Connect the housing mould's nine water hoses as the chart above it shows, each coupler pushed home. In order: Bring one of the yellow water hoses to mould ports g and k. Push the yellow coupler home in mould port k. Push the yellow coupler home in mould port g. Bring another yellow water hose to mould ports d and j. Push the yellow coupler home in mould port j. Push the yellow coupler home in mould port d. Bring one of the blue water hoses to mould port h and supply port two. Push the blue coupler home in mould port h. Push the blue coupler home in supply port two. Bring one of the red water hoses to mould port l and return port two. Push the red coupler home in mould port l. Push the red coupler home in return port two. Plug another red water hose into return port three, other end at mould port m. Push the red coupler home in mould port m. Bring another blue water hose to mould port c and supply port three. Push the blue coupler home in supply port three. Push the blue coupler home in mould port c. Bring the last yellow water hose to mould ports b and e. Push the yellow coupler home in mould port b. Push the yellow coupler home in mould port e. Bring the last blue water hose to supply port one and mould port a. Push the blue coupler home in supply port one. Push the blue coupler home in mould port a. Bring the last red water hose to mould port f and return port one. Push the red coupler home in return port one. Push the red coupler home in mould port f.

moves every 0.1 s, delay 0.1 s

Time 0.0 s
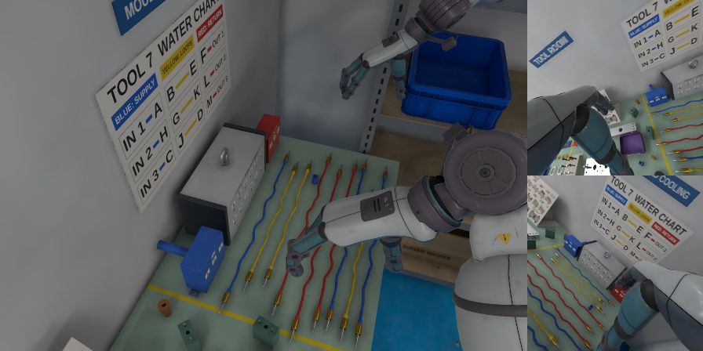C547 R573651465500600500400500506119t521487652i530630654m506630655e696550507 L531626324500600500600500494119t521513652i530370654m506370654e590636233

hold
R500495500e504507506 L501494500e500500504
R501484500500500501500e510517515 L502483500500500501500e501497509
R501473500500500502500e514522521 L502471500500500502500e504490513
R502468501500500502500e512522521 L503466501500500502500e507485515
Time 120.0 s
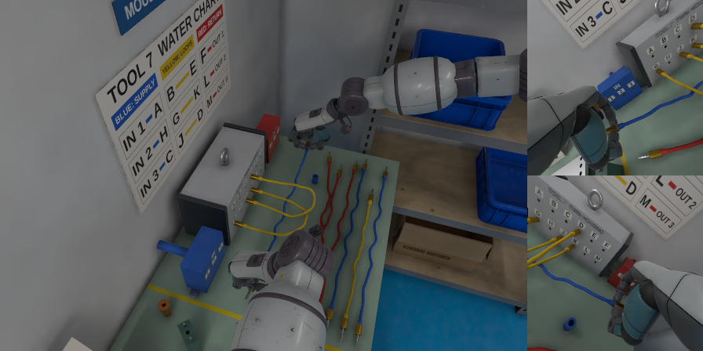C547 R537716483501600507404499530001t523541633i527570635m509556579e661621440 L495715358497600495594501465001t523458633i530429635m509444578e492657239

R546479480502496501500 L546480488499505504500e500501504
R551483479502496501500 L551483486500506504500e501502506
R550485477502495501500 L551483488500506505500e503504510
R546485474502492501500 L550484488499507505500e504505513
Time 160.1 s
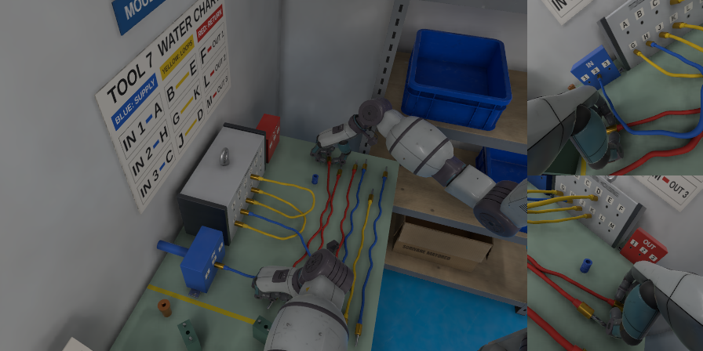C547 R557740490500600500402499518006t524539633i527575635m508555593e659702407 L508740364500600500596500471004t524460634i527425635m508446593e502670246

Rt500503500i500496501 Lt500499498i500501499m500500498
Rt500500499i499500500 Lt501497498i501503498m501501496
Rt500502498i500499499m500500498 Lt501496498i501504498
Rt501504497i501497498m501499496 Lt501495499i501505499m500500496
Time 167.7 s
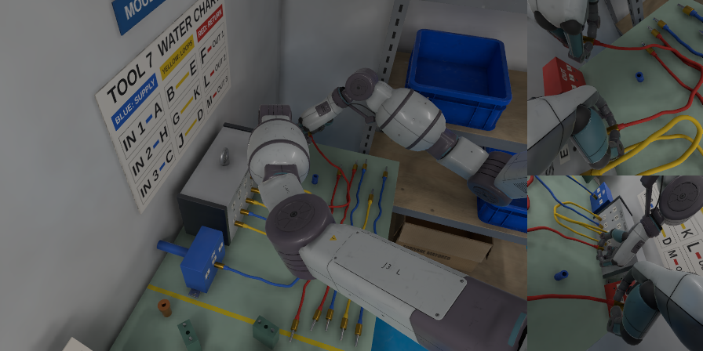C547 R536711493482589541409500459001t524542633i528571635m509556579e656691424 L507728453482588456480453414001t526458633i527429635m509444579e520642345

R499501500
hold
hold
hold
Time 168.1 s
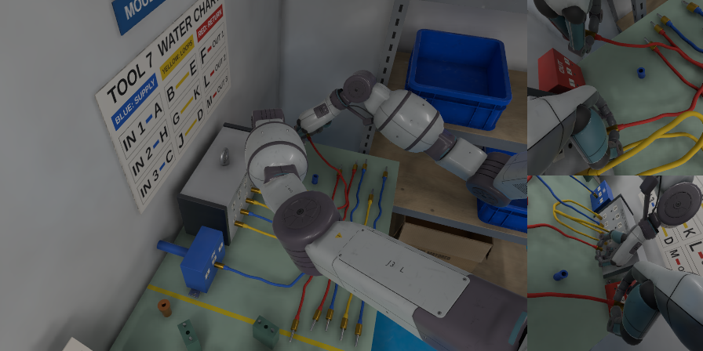C547 R535712493482589542409500460001t524542633i528571635m509556579e656692424 L506730452485588455480453414001t525458633i527429635m509444579e522642347

hold
hold
R500500500
hold
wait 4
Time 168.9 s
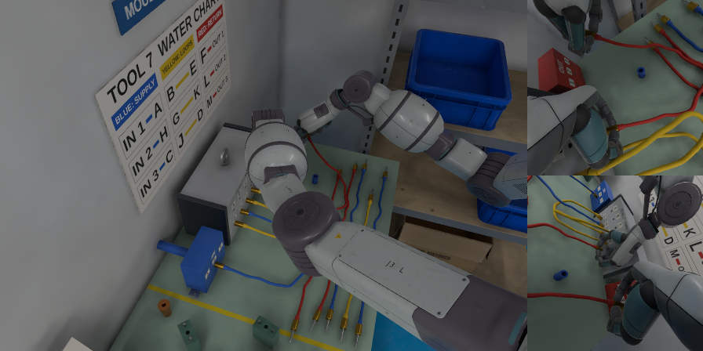C547 R535712493482589542409500460001t524542633i528571635m509556579e656692424 L506730452484588455480453414001t524458633i527429635m509444579e522642347

hold
hold
hold
hold
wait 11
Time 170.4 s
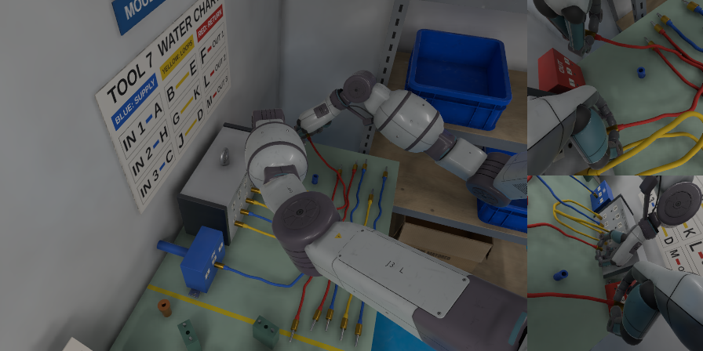C547 R535712493482589542409500460001t525542633i528571635m509556579e656692424 L506730452484588455481453414001t524458633i527429635m509444579e522642347

L498503500501499503500
L497506500502498505500
L497505501
Rt505514494i502487493 L496501502501499501500
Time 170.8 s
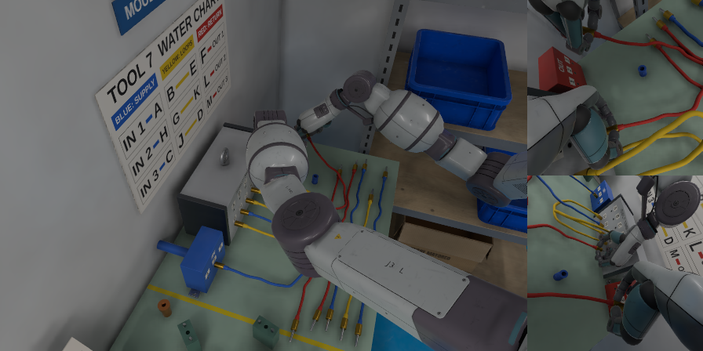C547 R535712493482589542409500460001t525542633i528571635m509556579e656692424 L505731452482588456483453413001t524458633i527429635m509444579e522643346

L495499503
L495499503
L496500502
L496500501
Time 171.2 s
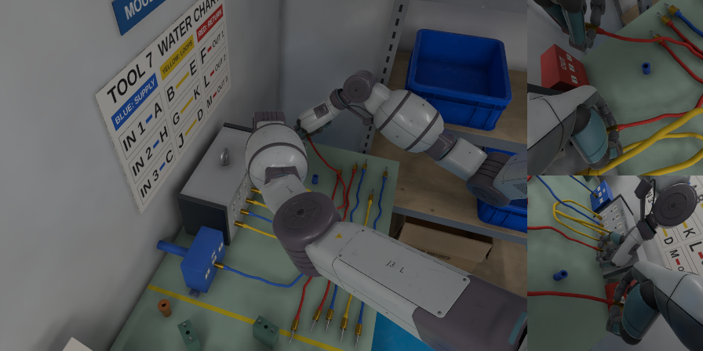C547 R535712493482589542409500460001t526542633i529571635m509556579e656692424 L503732453481588456485453413001t524458633i527429635m509444579e523643347

hold
hold
hold
hold
hold
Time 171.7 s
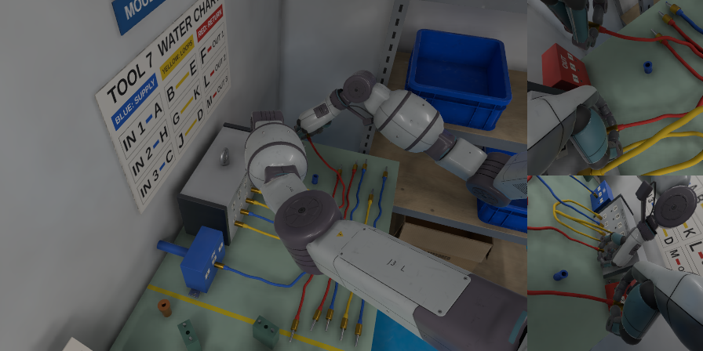C547 R535712493482589542409500460001t526542633i529571635m509556579e656692424 L502732453481588456485453413001t524458633i527429635m509444579e523642348

L500501500
hold
hold
hold
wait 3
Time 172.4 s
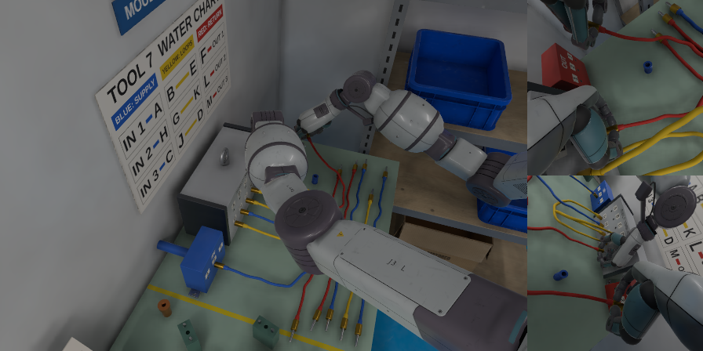C547 R535712493482589542409500460001t527542633i529571635m509556579e656692424 L502732453481588456485453413001t524458633i527429635m509444579e523642348

hold
hold
hold
hold
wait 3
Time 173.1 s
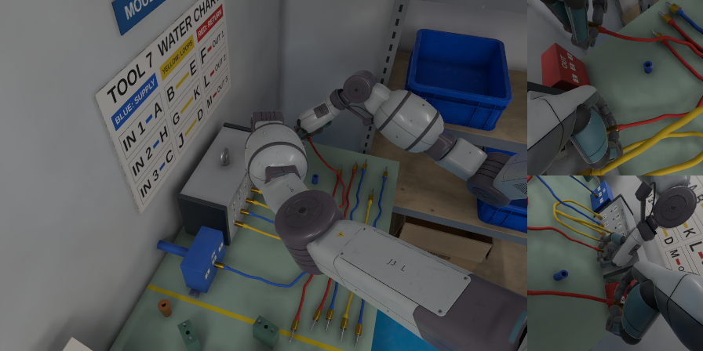C547 R535712493482589542409500460001t527542633i529571635m509556579e656692424 L502732453481588456485453413001t524458633i527429635m509444579e523642348

hold
hold
hold
hold
hold
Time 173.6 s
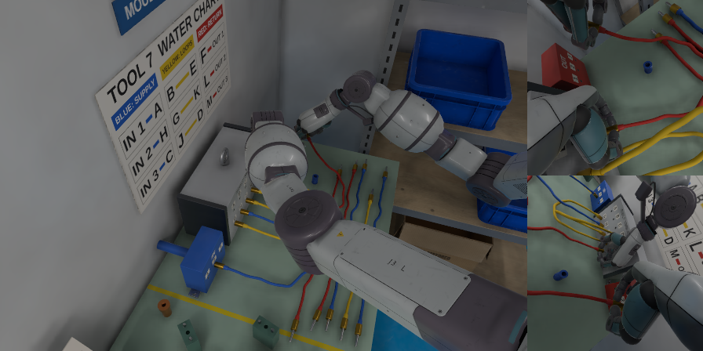C547 R535712493482589542409500460001t527542633i529571635m509556579e656692424 L502732453481588456485453413001t524458633i527429635m509444579e523642348

hold
L498498502501501503500e497495500
L497496505502503506500t501487494i502512494
L496495506502504507500t501488495i502511495
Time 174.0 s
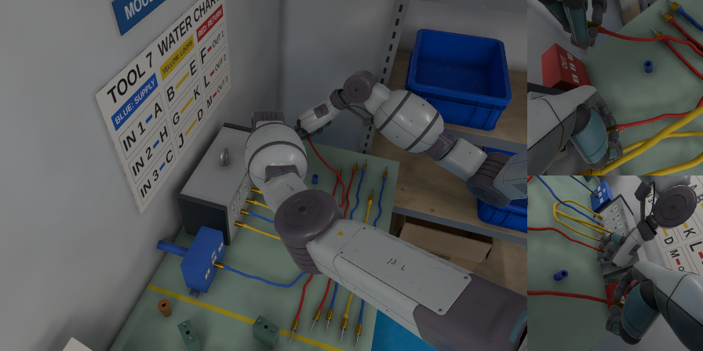C547 R535712493482589542409500460001t527542633i529571635m509556579e656692424 L502731454478588457485453413001t524458633i527429635m509444579e523642348

L497497506501503507500t501491496i502509496
L498498504501502505500t501497499i501503498
Ri501486492 L499498502500502503500t500501500i500500499
L500500499500503501500
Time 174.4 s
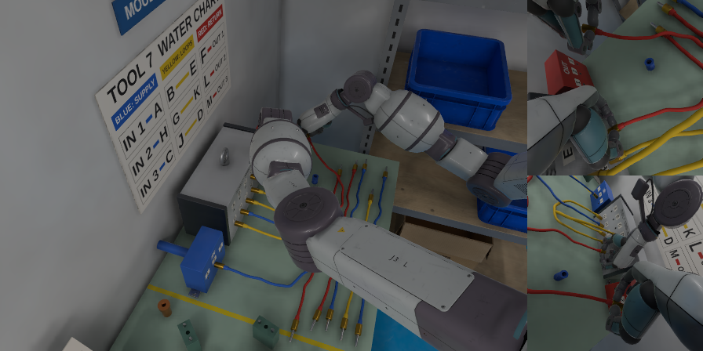C547 R535712493482589542409500460001t527542633i529571635m509556579e656692424 L501730456470586459485454413002t525458633i527428636m509444579e522640348

L502501499500504500500t499501500i499499499
L506501497500506501500t500501500i500499500
L510500496500508501500t500503500i500497500
L512500495500510501500t500505500i499494500m500501504
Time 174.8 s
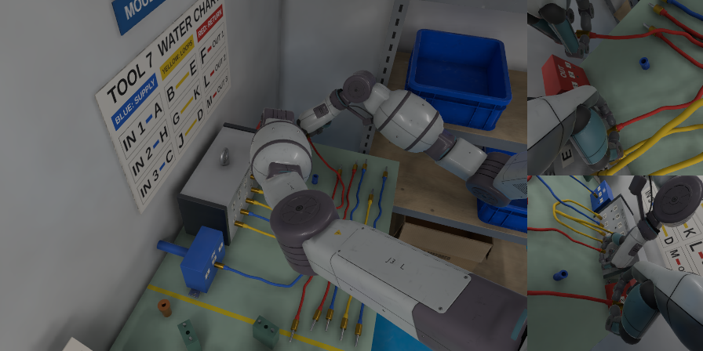C547 R535712493482589542409500459001t527542633i532570635m509556579e655691424 L502730455466586461480453414004t524460633i527427635m509444579e521641347

L510500496500509501500t500505500m500502509
L506500497500506501500t500502500m500502509
Lt500499500m500501509
L501500500m500500506
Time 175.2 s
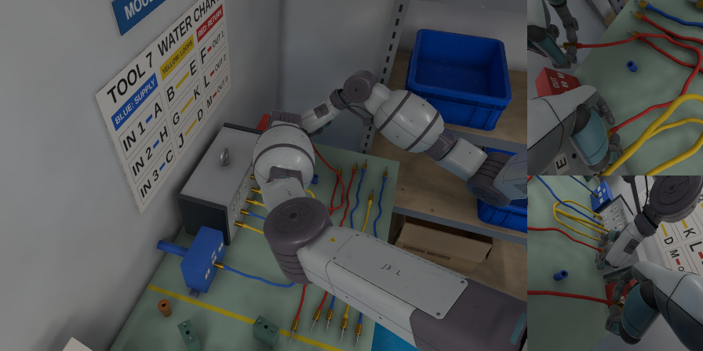C547 R535712493482589542409500459001t527542633i532570635m509556579e656691424 L505730454460585466472453416010t524464633i526421635m509446587e518642343

Li500501500m500499504
Lt500496500i500504500
L499500500t500496500
Lt500496500i500504500
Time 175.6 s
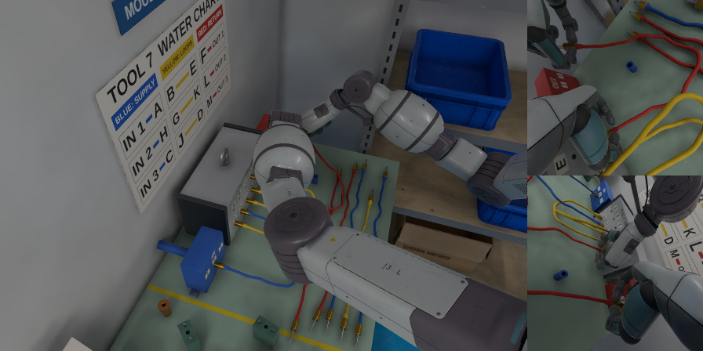C547 R535712493482589542409500460001t527542633i532570635m509556579e656691424 L506730454461585465471453416007t524461633i526423635m509445592e518642344

Ri498485491 Lt500497500i500504500
Li500504500
Lt500502500i500504500
Li500505500
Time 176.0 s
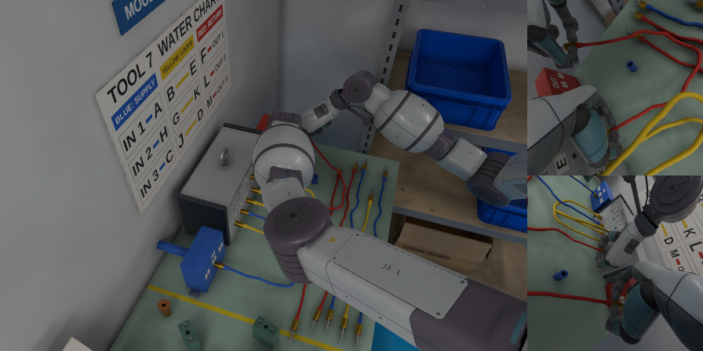C547 R535712493482589542409500460001t527542634i534570635m509556579e656691424 L505730454461585466472453416001t524458633i527428635m509445592e518642343

hold
Li500505500
Lt500498500i500500499
L500500499t501494498i501502498m500500498
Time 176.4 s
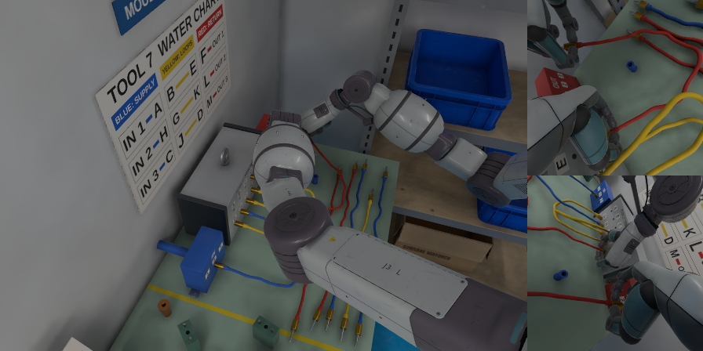C547 R535712493482589542409500460001t527542634i534570635m509556579e656691424 L505730454461585466472453416001t524461633i527433636m509445592e518642344

Lt501491497i501505497m500501496
Lt501490496i501508496
Rt503515493 Lm500500496
L500500501t501489496i502510495m500500496
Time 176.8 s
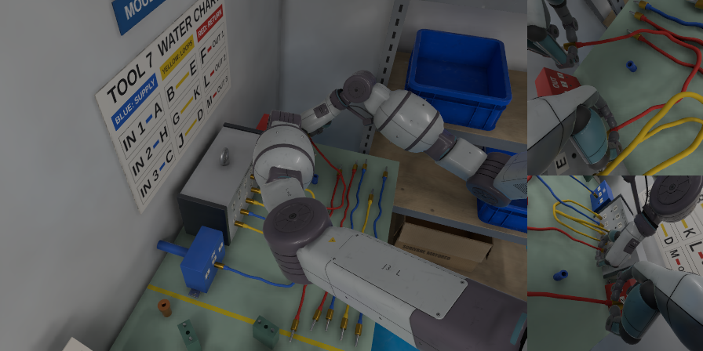C547 R535712493482589542409500460001t527542634i534570635m509556579e656691424 L505730454461585466472453416000t524459633i527431635m509446589e518642343

L499500501m500500496
L495500503m500500496
L491500504t501489495m500500496
L488500504
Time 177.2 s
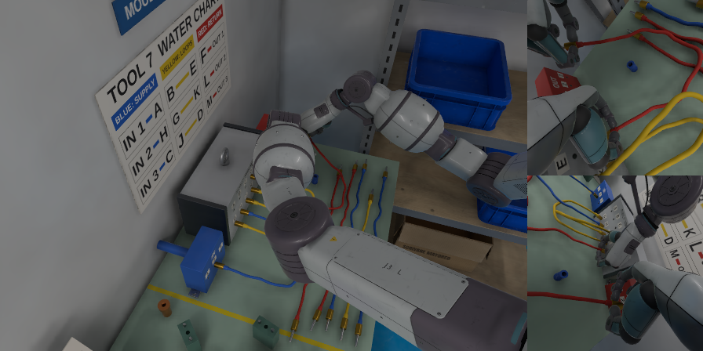C547 R535712493482589542409500460001t527542634i534570635m509556579e656692424 L505730454461585465471453416000t525459634i528432635m509446584e518642344

L487500503t501488494m500500496
L487500503
L484500503
L482499503m500498499
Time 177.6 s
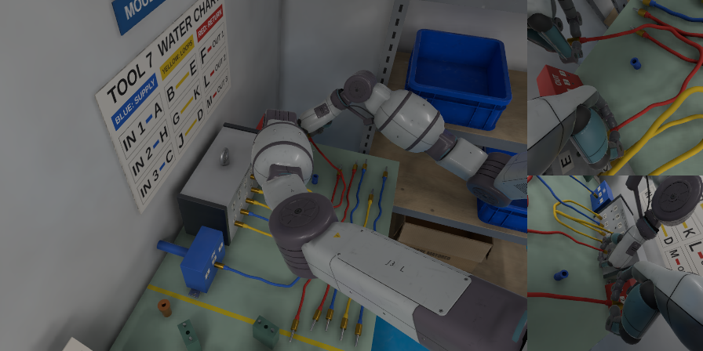C547 R535712493482589542409500460001t527542634i534570635m509556579e656692424 L502730456461585465471453417000t525459634i528433635m509446579e520641346

L483500503
L486500502
hold
hold
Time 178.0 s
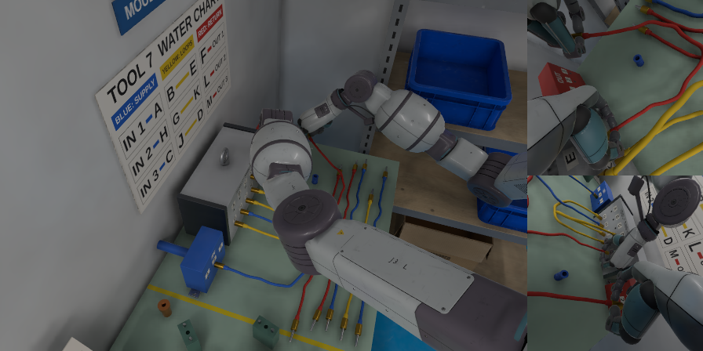C547 R535711493482589542409500460001t527542634i534570635m509556579e656692424 L500730456461585466471453417000t526459634i528433634m509444579e521641347

hold
hold
L491500499t500484493i502512494
L496500498t500483492i502513493
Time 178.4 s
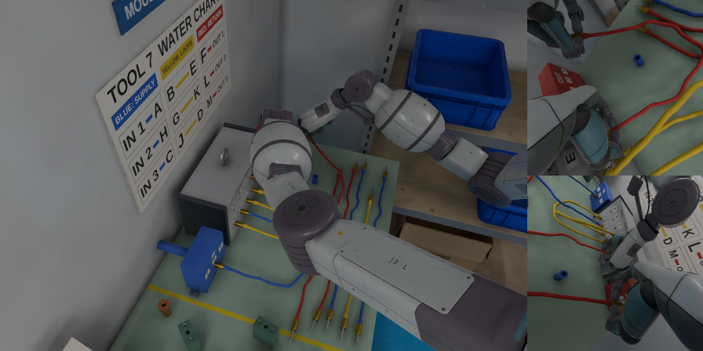C547 R535711493482589542409500460001t527542634i534570635m509556579e656691424 L500730456461585466471453417000t526459634i528433634m509444579e521641347

L499500497
L503501496t500484492
L503501497t499490495i499508495m500501503
L503501498t499500497i498497498m500502509
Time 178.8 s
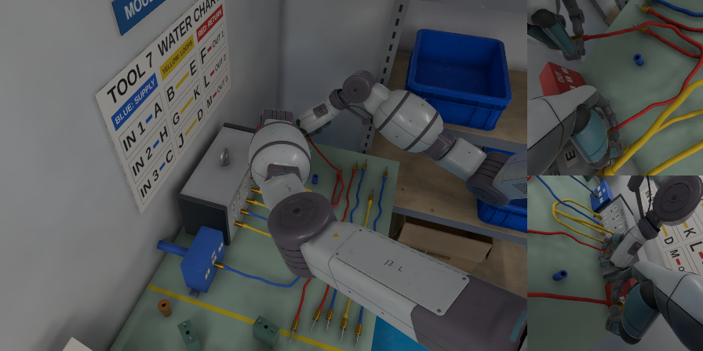C547 R534712493482589542409500459001t527542634i534570635m509556579e655691424 L500730456461585465472453416000t525457634i529432635m509444579e520641346

L503500498t499507500i497488500m500500510
Lt500508501i498486501m500501510
L500499500t500508501m500500507
Lt500503500i499496501
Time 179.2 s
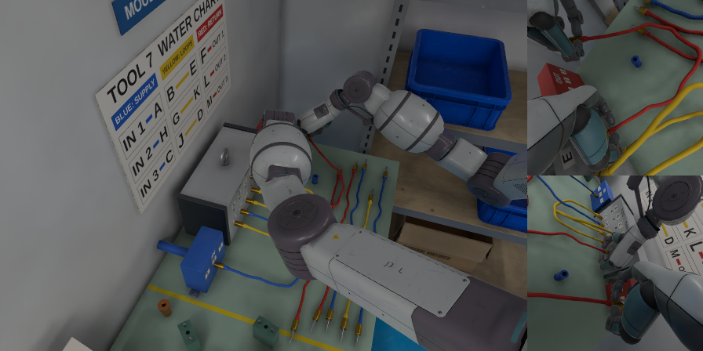C547 R535712493482589542409500459001t527542634i534570635m509556579e656692424 L501730455461585465472453416010t524463634i526420635m509446591e520642345

hold
Li500501500
L500498500e497496500
L502497500
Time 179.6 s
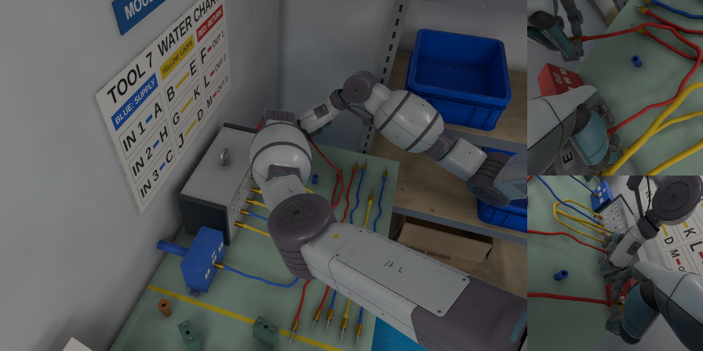C547 R535712493482589542409500460001t527542634i534570635m509556579e656692424 L501730455461585465472453416013t524465633i526418636m509446593e520642345

L506490501501498501500
L511483503502495501500
R499500500500499500500 L517473505504492503500
R498501500500497500500t504515492 L521469504505489503500
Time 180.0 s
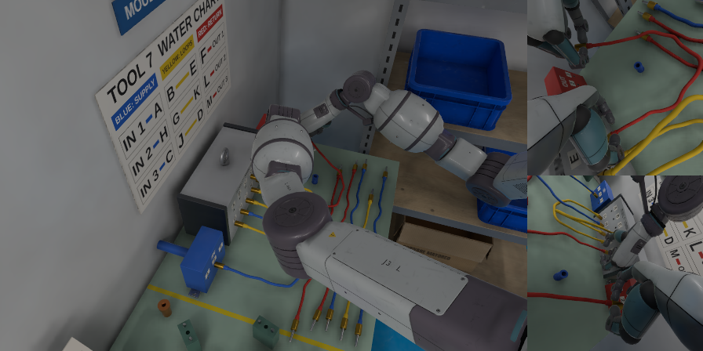C547 R534712493482589542409500459001t527542634i534570635m509556579e655691424 L505724456461585466478455414012t524465633i526419636m509446593e517639344

R496503501500495498500 L520474503507487504500
R495504503499493497500 L514483501509486504500
R494505503499491497500 L511492498509486505500e490499490
R494507503499491497500 L509494498509486505500e491500491
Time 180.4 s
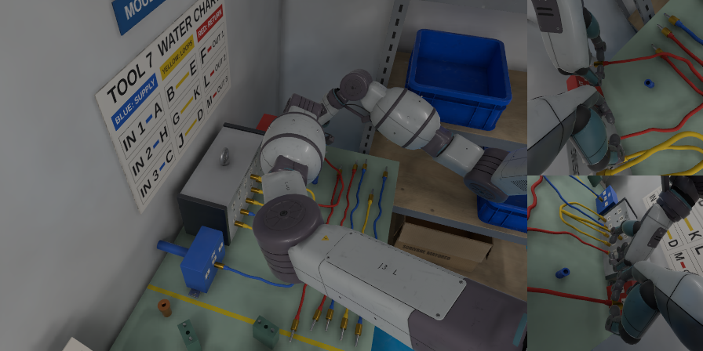C547 R533713494481590540412502452001t528542634i534570635m509556579e654690426 L512716457462587468495463407012t524465633i526419636m509446593e513637341

R493505503500491497500 L509493498510486505500e494501493
R494505503499490497500 L509494498510486505500
R493504503499490497500 L509493498510486505500
R494505504499491497500 L509494498509486505500
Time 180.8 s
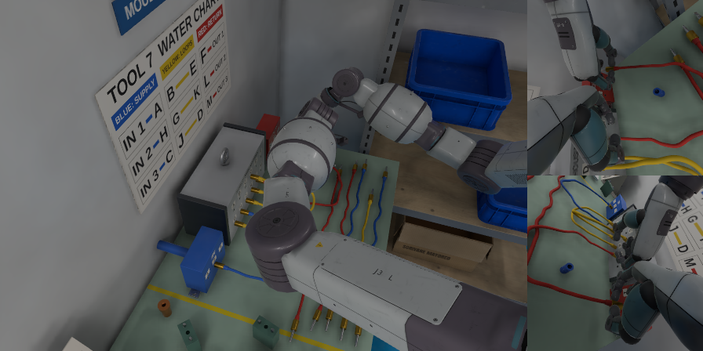C547 R530716495479591536420505441001t528542634i534570635m509556579e650686431 L515713457462588472516477404012t524465633i526419636m509446593e510638338

R494506503499491496500 L508496497509486505500
R494504504499490496500 L509494497509486505500
R493505503499489496500 L509496497509487505500
R492507504498489495500 L509497497508488505500
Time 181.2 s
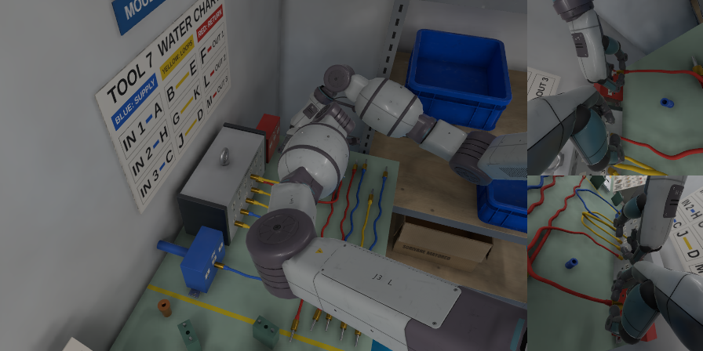C547 R528718496479592533429509430001t528542634i534570635m509556579e644682435 L519711456462589476536491407012t524465633i526419636m509446593e510641336

R493509503497490494500 L506499498506491504500e504503503
R493510503496491493500 L505500499503494503500
R494512503495492492500 L502503500501497501500
R493511503495493492500 L502505500
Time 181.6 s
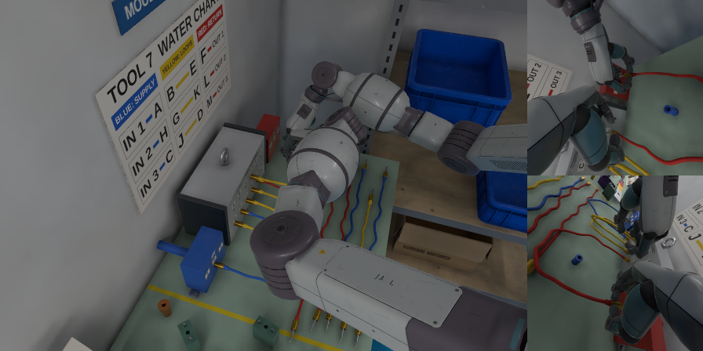C547 R525722497483595526440511420001t528542634i534570635m509556579e635677439 L521711455460589479547500412012t524465633i526419636m509446593e512643337

R493510503496493493500 L501504500
R494510502496493493500 L502504500500500501500
R495511502495493492500 L502504500
R495510502495493492500 L502503500e504510498
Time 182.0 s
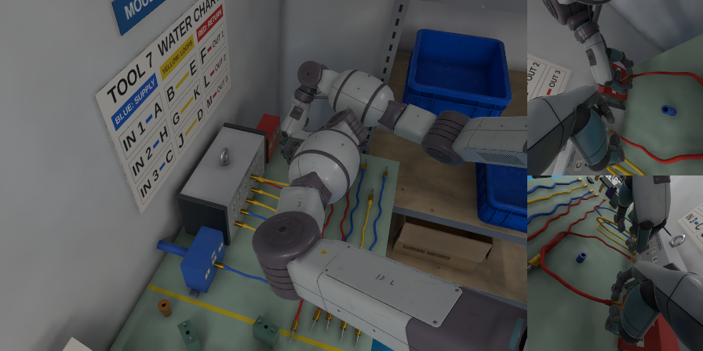C547 R523727498491598518450511414001t528542634i534570635m509556579e624671442 L522713455460589478547500412012t524465633i526419636m509446593e513644337

R495509503496494493500 L501502500e504514496
R496508501497495495500 L501503499e504514495
L500501499
hold
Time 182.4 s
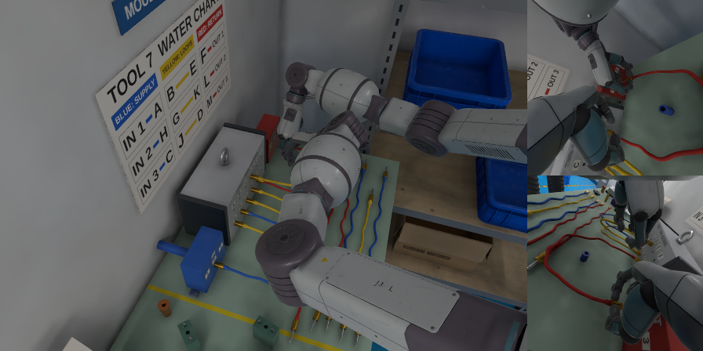C547 R522731498497599512458510410001t528542634i534570635m509556579e611664444 L522714455460589478547500412012t524465633i526419636m509446593e515648336

hold
hold
hold
R499500501
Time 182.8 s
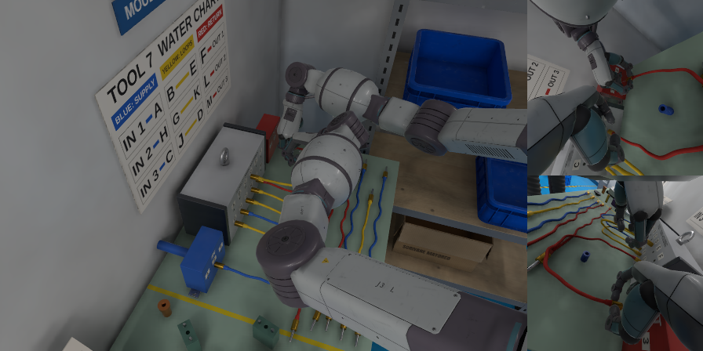C547 R522731498498599512458510410001t528542634i534570635m509556579e611663444 L522714455459589478547500412012t524465633i526419636m509446593e515649336

hold
L499499500
hold
hold
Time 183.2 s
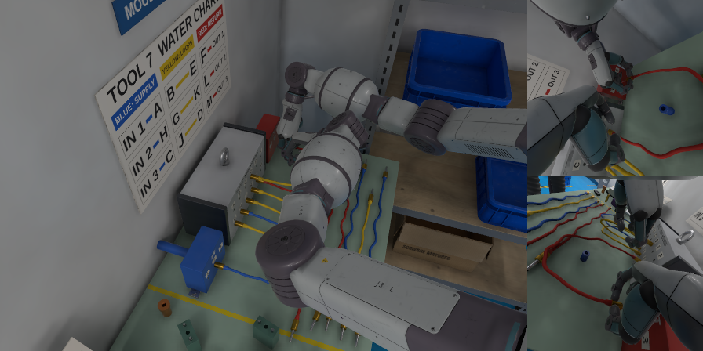C547 R522731498498599512458510410001t528542634i534570635m509556579e610663444 L522714455459589478547500412012t524465633i526419636m509446593e515649336

hold
R498498504
R497496508
R495496507
R494498504
